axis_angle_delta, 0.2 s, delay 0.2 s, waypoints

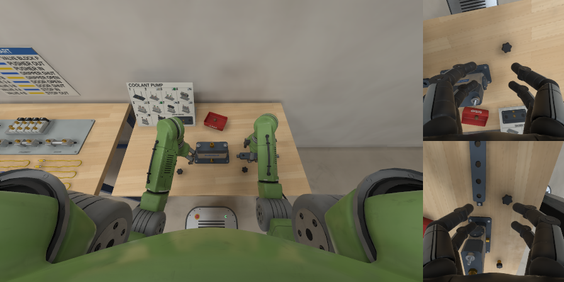R 421 -209 165, 1 0 -100, -100 -8 -1, 65, tips 19 -41 147, 18 40 147, -18 40 147, -18 -41 147. L 378 140 196, 0 0 -100, 18 98 0, 57, tips 19 37 147, 18 -36 146, -18 -36 147, -18 37 147. Base. Head 0 60. Camera 98 0 850, 50 0 -87, 0 -100 0

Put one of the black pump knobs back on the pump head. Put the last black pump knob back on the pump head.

right position: -2.4 -0.5 -2.9; rotation: -0.33 0.58 0.75 0.3; gripper: 5.4; thumb: 0.0 0.7 -0.1; index: 0.0 -0.8 -0.1; middle: 0.0 -0.8 -0.1; ring: 0.0 0.8 -0.1
left position: -1.7 2.2 -3.6; rotation: 0.02 0.01 1.00 17.6; gripper: 5.0; thumb: 0.0 -0.5 -0.1; index: 0.0 0.5 -0.1; middle: 0.0 0.5 -0.1; ring: 0.0 -0.6 -0.1
base: 0.0 0.0 0.0
head: 0.1 -0.1
